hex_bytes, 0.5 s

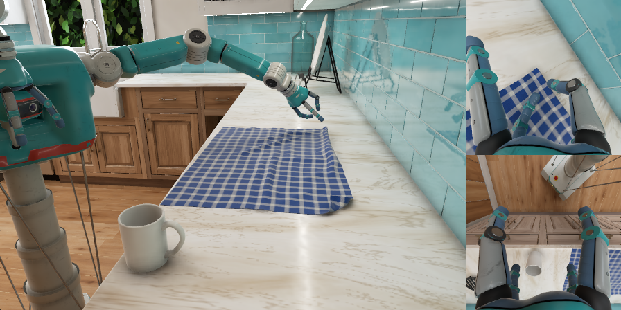R -402 168 601, 0 100 0, 81 0 58, 126, tips 0 -73 123, 72 0 123, 0 72 123, -72 0 123. L 292 316 1248, 71 67 19, 68 -73 1, 21, tips 0 17 123, 96 0 108, 0 -17 123, -96 0 109. Camera 401, -1 36 93, 100 3 0

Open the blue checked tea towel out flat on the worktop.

80080080080080080000080080080080080080080080080080080080091365F62CB3777088ACB78008207F58008008008007E47F4800800800
